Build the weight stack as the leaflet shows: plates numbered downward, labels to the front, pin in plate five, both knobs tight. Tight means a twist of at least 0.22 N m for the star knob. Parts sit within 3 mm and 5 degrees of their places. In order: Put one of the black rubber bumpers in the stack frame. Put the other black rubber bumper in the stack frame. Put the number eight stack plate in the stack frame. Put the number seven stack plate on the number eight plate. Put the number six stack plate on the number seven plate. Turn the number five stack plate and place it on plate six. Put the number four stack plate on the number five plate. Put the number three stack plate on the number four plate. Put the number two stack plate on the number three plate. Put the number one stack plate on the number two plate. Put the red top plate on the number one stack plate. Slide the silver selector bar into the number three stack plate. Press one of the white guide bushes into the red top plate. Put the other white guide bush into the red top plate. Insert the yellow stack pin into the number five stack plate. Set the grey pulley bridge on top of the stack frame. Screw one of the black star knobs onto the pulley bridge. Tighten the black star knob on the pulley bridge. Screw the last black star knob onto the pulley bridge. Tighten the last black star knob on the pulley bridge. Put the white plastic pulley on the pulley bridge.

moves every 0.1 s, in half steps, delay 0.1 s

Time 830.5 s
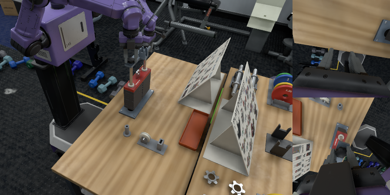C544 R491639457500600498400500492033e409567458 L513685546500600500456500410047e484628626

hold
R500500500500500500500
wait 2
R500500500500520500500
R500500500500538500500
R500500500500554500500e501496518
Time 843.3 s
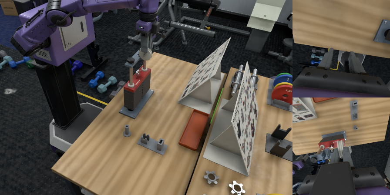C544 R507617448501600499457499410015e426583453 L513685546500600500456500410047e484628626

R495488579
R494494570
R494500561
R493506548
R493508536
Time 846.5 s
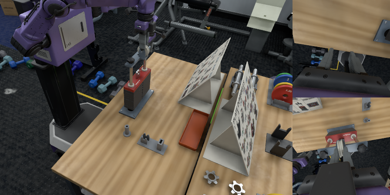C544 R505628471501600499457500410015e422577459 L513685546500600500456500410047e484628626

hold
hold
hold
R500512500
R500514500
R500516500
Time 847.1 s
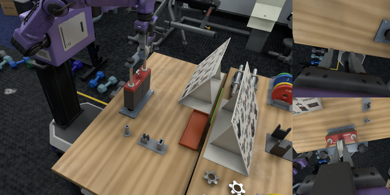C544 R505628471501600499457500410015e422577459 L513685547500600500456500410047e484628626

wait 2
R500512500
R500506500
R500504500
R500502500501500502523
R500500500
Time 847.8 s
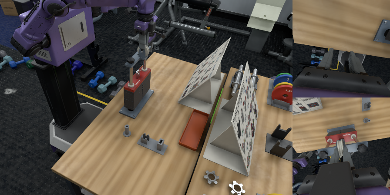C544 R505628471501600499457500410015e422577459 L513685547500600500456500410047e484628626

hold
hold
hold
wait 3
R500496500
R498492501
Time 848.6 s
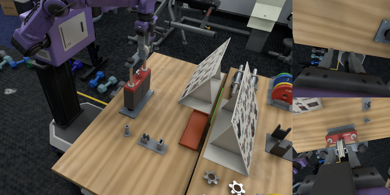C544 R505628471501600499457500410038e422577459 L513685546500600500456500410047e484628626

R498486501
R499478498499500498500
R499470498
R497466499
R490468503
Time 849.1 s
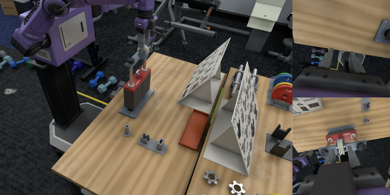C544 R505625471501600499457500410038e422576460 L513685546500600500456500410047e484628626

R484472504
R473478509
R460484511
R445490508
R431496500
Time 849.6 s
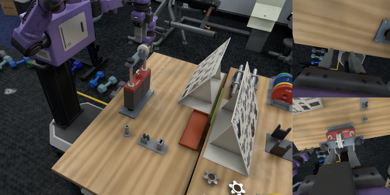C544 R499619472502600499457500410038e415571459 L513685546500600500456500410047e484628626

R420504488e424460463
R410510480503500501512
R404514472
R401518467e411484438
R404526469499498503500e422502420
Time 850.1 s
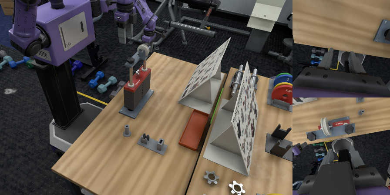C544 R483620470502600500457501410050e400564452 L513685546500600500456500410047e484628626

R413536473e437518409
R428552479499496503500e455530408
R441566481501496502500e468540412
R451576487501494502500e481550414
R455582489500494500500e486548427
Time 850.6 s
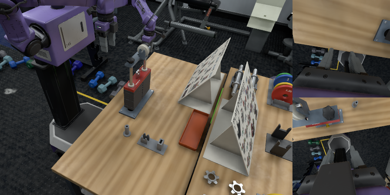C544 R463631463502600500459500409050e385570430 L513685546500600500456500410047e483628626

R458584492500492500500
R458584492500494500500
R461578492500494500500e487528468
R467568494500494500500
R475550493
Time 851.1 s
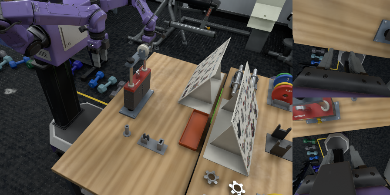C544 R454649461502600500464500407050e382577420 L513685546500600500456500410047e483628626

R483534494
R489518497
R496508500
hold
hold
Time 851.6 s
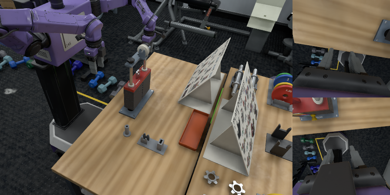C544 R451655460502600500465500406050e381579418 L513685546500600500456500410047e483628626

hold
hold
hold
hold
hold
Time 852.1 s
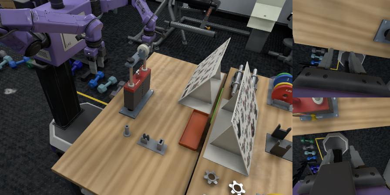C544 R451655461502600500465500406050e381579418 L513685546500600500456500410047e484628626

hold
hold
hold
hold
hold
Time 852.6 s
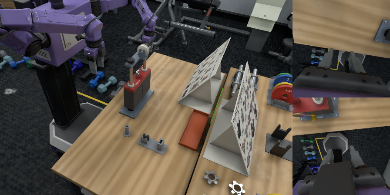C544 R451655461502600500465500406050e381579418 L513685546500600500456500410047e484628626

done
